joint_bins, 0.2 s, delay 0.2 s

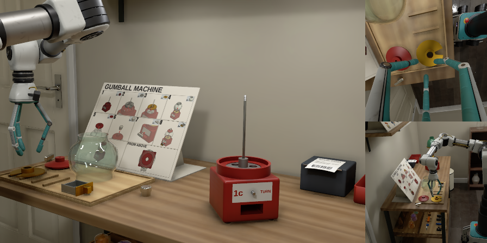R joints 110 4 -107 87 -75 74 114, 462 154 81, 1 2 -100, -83 56 0, 50, tips 0 -31 200, 27 15 200, -27 16 199. Torso joints 279. Base. Camera -155 -1017 359, 74 65 -15, 66 -75 0

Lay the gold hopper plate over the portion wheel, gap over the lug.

128 130 129 131 127 129 116 73 128 128 128 128 128 128 128 128 128 128 128 128 128
